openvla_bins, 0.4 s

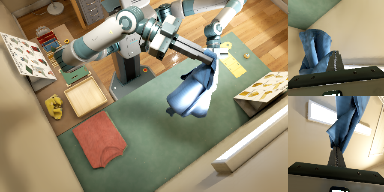R 188 -110 570, 89 46 -6, 45 -83 32, 3. L 355 -74 982, 2 100 0, 100 -2 2, 3. Base. Camera 1452, 1 -35 -94

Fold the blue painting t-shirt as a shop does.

128 127 128 128 128 128 11 128 128 128 128 128 128 11 128 128 128
